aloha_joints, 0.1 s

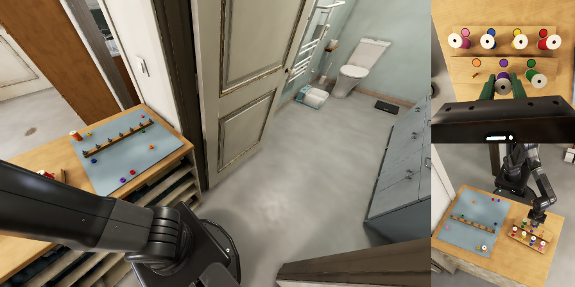R joints -46 35 76 -9 62 52, 513 330 112, 18 -1 -98, -4 -100 0, 29. Torso joints 396. Base. Head -45 48. Camera -113 -54 576, 47 -47 -74, -71 -71 0
[-0.801, 0.604, 1.335, -0.156, 1.088, 0.909, 0.27, 0.396, 0.000, 0.000, 0.000, -0.787, 0.839]

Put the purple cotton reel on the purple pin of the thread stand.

[-0.800, 0.611, 1.343, -0.154, 1.072, 0.909, 0.00, 0.396, 0.000, 0.000, 0.000, -0.787, 0.839]
